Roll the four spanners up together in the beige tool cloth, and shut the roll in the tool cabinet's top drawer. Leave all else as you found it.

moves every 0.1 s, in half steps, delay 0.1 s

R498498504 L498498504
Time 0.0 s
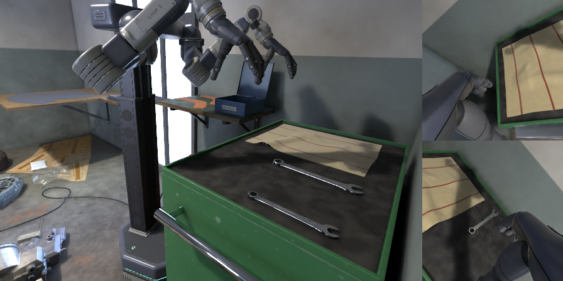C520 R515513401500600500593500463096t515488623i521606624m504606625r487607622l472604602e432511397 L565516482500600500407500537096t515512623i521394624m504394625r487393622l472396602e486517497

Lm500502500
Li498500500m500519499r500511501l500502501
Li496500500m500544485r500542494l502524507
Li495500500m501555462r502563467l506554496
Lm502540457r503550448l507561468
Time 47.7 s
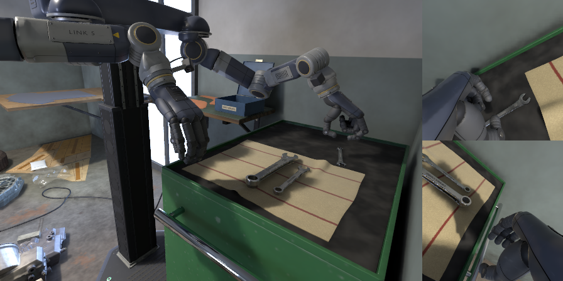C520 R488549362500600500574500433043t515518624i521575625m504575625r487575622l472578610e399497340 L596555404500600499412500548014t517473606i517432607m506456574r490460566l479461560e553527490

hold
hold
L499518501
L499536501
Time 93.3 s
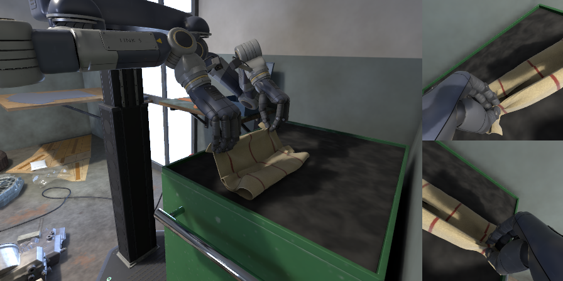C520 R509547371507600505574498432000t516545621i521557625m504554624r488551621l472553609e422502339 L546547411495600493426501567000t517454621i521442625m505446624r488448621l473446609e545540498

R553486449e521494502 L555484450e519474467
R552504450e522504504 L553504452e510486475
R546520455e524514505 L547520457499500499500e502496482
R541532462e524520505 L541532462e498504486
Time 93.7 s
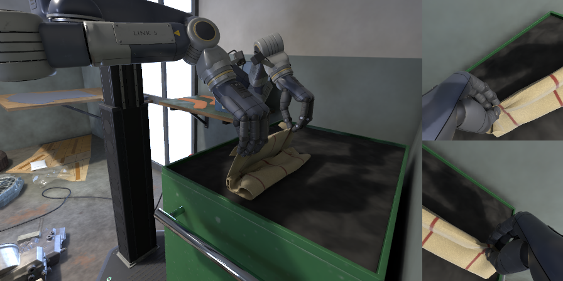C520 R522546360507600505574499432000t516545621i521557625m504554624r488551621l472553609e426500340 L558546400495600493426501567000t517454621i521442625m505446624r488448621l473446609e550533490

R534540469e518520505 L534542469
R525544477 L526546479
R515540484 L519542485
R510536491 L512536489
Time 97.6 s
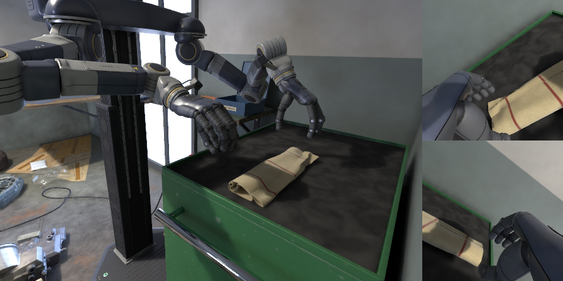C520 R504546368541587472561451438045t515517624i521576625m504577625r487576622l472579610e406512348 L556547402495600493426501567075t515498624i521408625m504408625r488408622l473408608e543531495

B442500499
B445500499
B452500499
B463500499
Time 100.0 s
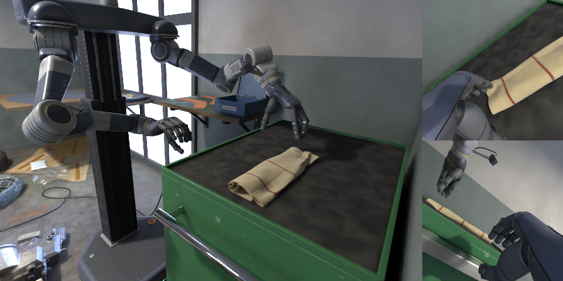C520 R482568419563551442537414465045t515517624i521576625m504577625r487576622l472579610e399546393 L554552409497600494426502568096t515510623i521397625m504396625r487396622l473401605e517523504

R549564536474498472500e521556592 L547508468
R545542508484498482500 L525504483
R543516482
R540502469
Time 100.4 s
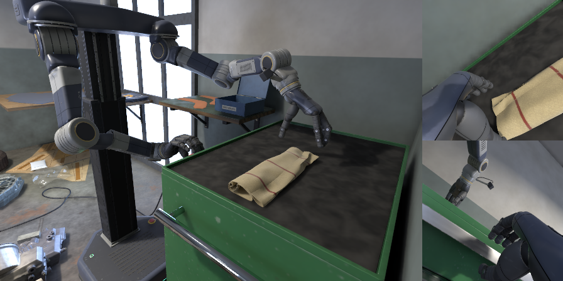C520 R492580426571526435519403482045t515517624i521576625m504577625r487576622l472579610e403560412 L565554402498600494426503567096t515510623i521397625m504396625r487396622l473401605e516518494

R533500470
R518498481500500500500
hold
R500498500
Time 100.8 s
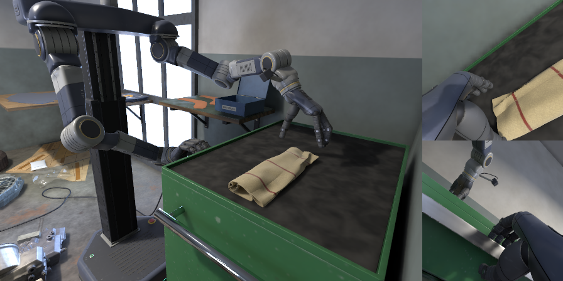C520 R499581421571526435519403483045t515517624i521576625m504577625r487576622l472579610e406558412 L565554402499600494426503567096t515510623i521397625m504396625r487396622l473401605e516518494

hold
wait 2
Rt500506500i500495500m500495500r500494500l500496500
hold
Ri500495500r500494500
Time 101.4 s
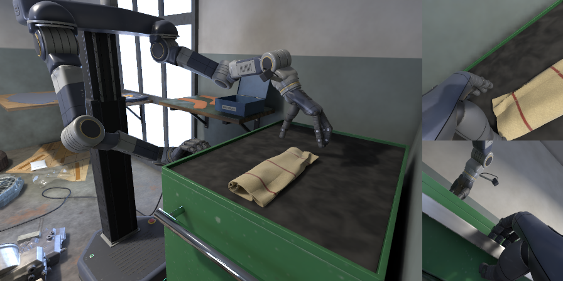C520 R500581420571526435519403483039t515520624i521574625m504574625r487573622l472577610e406558412 L565554402499600494426503567096t515510623i521397625m504396625r487396622l473401605e516518494

Rt500504500i500495500m500496500r500494500l500496500
Rt500504500i500500501m500495500r500499500l500496500
Rt500504500i500501500l500496500
Rt500504500m500501500r500500499l500495500
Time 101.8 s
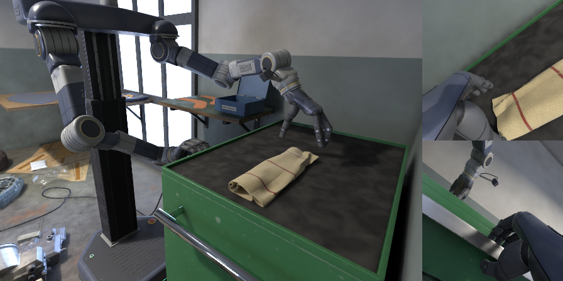C520 R500581420571526435519403483031t515525624i521571626m504570626r487570622l472572610e406558412 L565554402499600494426503567096t515510623i521397625m504396625r487396622l473401605e516518494

Rt500504500l500495500
Rt500504500l501494500
Rt500504500l501494500
Rt500504500l500499500
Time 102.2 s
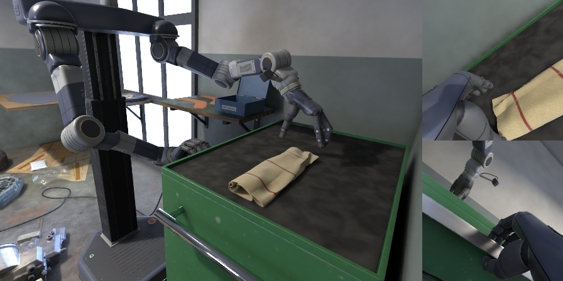C520 R500581420571526435519403483027t515530624i521572625m504572625r487570622l472566610e406558412 L565554402499600494426503567096t515510623i521397625m504396625r487396622l473401605e516518494

Rt500504500
Rt500504500
Rt499504500
Rt499502500
Rt501512496i500493499m500496499r500498500l501502499
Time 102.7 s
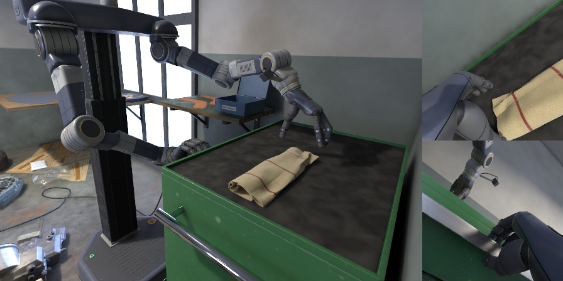C520 R500581421571526435519403483023t515535625i521572625m504572625r487570622l472566610e406558412 L565554402499600494426503567096t515510623i521397625m504396625r487396622l473401605e516518494

Rt503525489i499485497m500492498r500496499
Rt505534482i499480494m500489496r501494499l500501500
R487498509t504532483m500489496l500499500
R469498525i500480494m500488496
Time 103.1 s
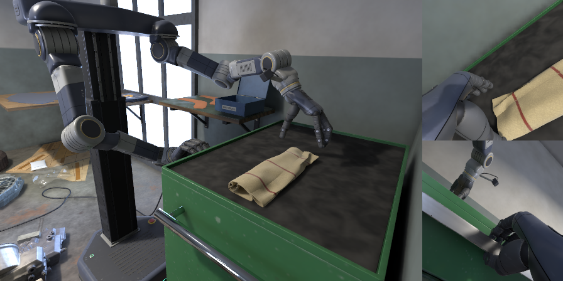C520 R500581420571525435519403483018t516538623i521570625m504571625r488570622l473568609e406558412 L565554402499600494426503567096t515510623i521397625m504396625r487396622l473401605e516518494

R451496544r500494498l500498500
R435496559i499480494r500493498
R431498563l500498500e457526521
R435498559e442532531
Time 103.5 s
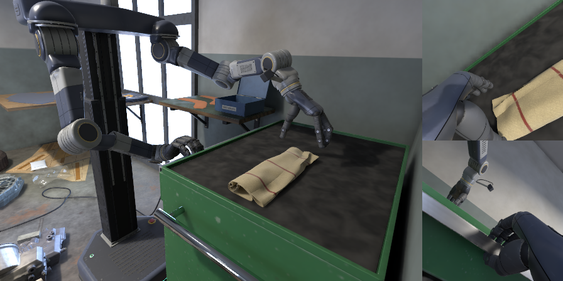C520 R490581429571525434519403484017t516538623i521570625m504570625r487569621l473567609e403560414 L565554402499600494426503567096t515510623i521397625m504396625r487396622l473401605e516518494

R438498554m501490497r500495499l500501500e437530535
R440498552e445524534
R439498555e455520533
R438498557l500499500e462516529
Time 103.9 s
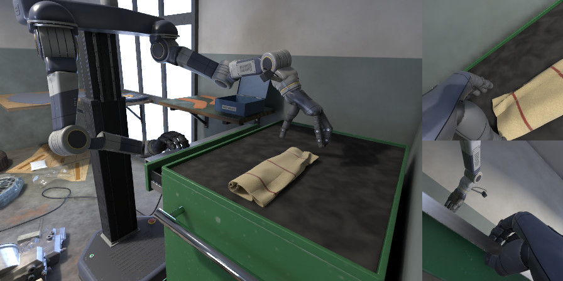C520 R477581441571525434519403484017t516538623i521569625m504570625r487569621l473567609e390567421 L565554402499600494426503567096t515510623i521397625m504396625r487396622l473401605e516518494

R438498557e476510524
R438498557e486506521
R442498553
R450498546
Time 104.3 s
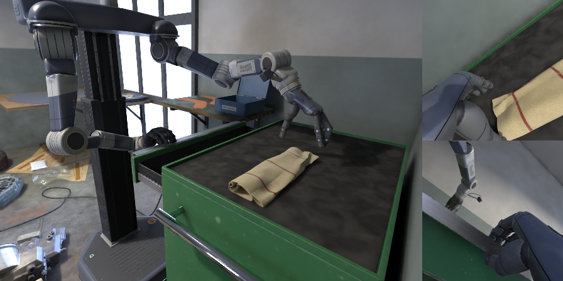C520 R464581453571525434518403484017t516537623i521569625m504570625r487569621l473567609e385569427 L565554402499600494426503567096t515510623i521397625m504396625r487396622l473401605e516518494

R466498531
R484498515
hold
hold
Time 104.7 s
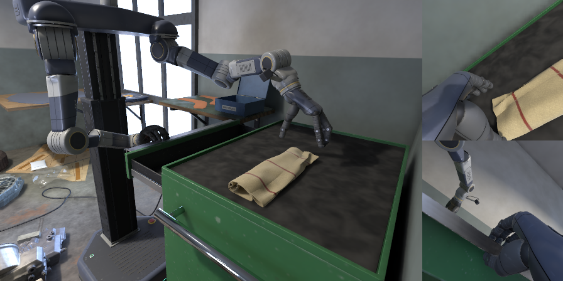C520 R458581458571524434518403484017t516537623i521569625m504569625r487569621l473566609e384570430 L565554402499600494426503567096t515510623i521397625m504396625r487396622l473401605e516518494

Rt503525489i500486496m500493498r501496499
Rt501509497i500495499m500498499r500499500
Rt500499500i500501500m500501500r500501500l500501500
Rt500498500i500502500m500502500r500502500l500503500
Rt500498500i500503500m500503500r500504500l500504500
Rt500497500i500504500m500504500r500505500l500505500
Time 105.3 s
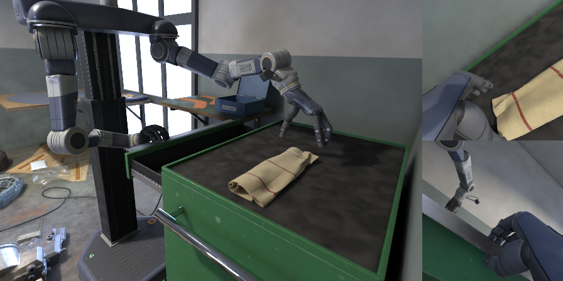C520 R458581458571525435519403483022t515534624i521571625m504571625r487570621l473567609e384570430 L565554402499600494426503567096t515510623i521397625m504396625r487396622l473401605e516518494

Rt500482500i500511500m500511500r500511500l500511500
Ri500508500m500508500r500507500l500510500
Rt500487500i500503500m500503500r500503500l500507500
Ri500498500m500498500
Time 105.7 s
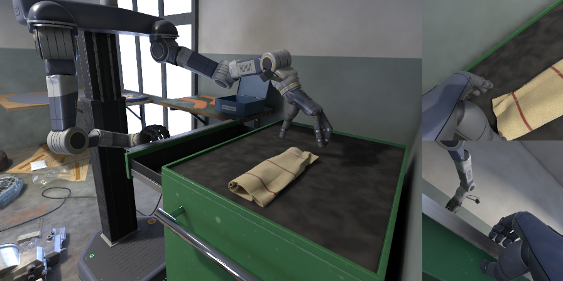C520 R458581458571526435519403483045t515520624i521580625m504580625r487580621l473578609e384570430 L565554402499600494426503567096t515510623i521397625m504396625r487396622l473401605e516518494

R494500503
R481496515504494504500
R468488524509488510500t500495500i500504500m500504500r500504500l500504500e507494478
R468464516516488518500t500487500i500513500m500512500r500512500l500509499e503490465
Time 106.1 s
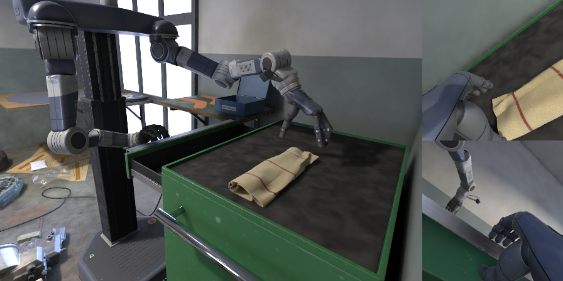C520 R457581460572528436521404482048t515516624i521578625m504578625r487579621l473581609e385570429 L565554402499600494426503567096t515510623i521397625m504396625r487396622l473401605e516518494

R474440502521492526500t500480500i500519500m500520500r500520500l500515497e506486456
R488424481525496534500t500481500i500518500m500521500r500521500l500515495e509482454
R505416458527498535500t500486499r500513500l500510496e502482455
R524426432525502531500t500494499m500506500l499506497
